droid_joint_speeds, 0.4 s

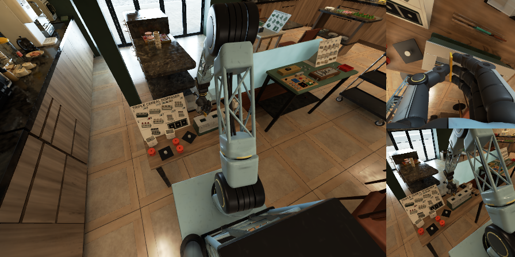R joints 7 36 -1 109 -8 36 65, 679 -114 185, -2 -9 -100, 40 -91 8, 0, tips 0 -12 175, 30 11 178, 0 11 178, -30 11 177. Torso joints 556. Base. Camera 11 182 938, 57 -18 -80, -30 -96 0

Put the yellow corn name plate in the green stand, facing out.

[0.03, -0.09, 0.07, 0.20, -0.26, -0.19, -0.45, 1.00, 0.000, 0.000, 0.000, 0.000, -0.003, -0.003, 0.000, -0.003, -0.003, 0.000, 0.000, 0.000, 0.000, 0.000, 0.000, 0.000]
